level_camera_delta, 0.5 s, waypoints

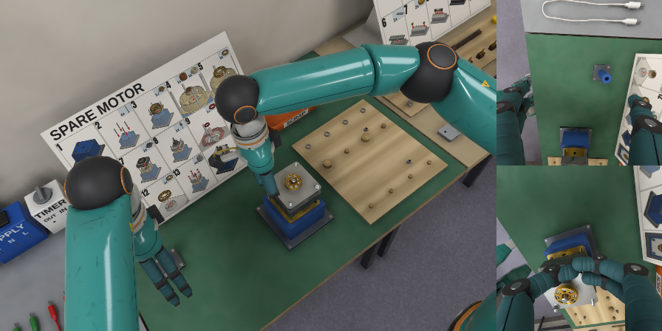R -35 652 400, 11 99 -1, -32 5 94, 0, tips 0 -9 130, 12 0 126, -12 10 131. L -217 607 237, 0 100 0, -57 0 82, 126, tips 0 76 146, 12 -74 147, -12 -74 147. Base. Camera 778, -9 82 56, 99 11 0

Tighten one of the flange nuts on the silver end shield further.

R500500504505548500500t500518486i500492495m500481488 L500500500500500500499t500500500i500500500m500500500
